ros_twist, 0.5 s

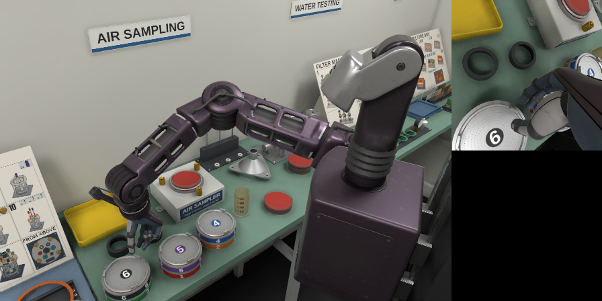R 479 87 864, -2 43 -90, 4 -90 -43, 22, tips 13 22 104, 20 56 105, 5 56 105, -8 33 55, -18 33 50. Base. Camera 47 478 1487, 39 -75 -54, -88 -47 1

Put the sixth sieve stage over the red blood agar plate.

twist: {linear: {x: 0.002, y: -0.001, z: -0.069}, angular: {x: 0.01, y: 0.00, z: 0.11}}
gripper: {position: 0.022}
thumb: {thumb_x: 0.000, thumb_y: 0.000, thumb_z: 0.000}
index: {index_x: 0.000, index_y: 0.000, index_z: 0.000}
middle: {middle_x: 0.000, middle_y: 0.000, middle_z: 0.000}
ring: {ring_x: 0.000, ring_y: 0.000, ring_z: 0.000}
little: {little_x: 0.000, little_y: 0.000, little_z: 0.000}
cmd_vel: {linear: {x: 0.000, y: 0.000}, angular: {z: 0.000}}
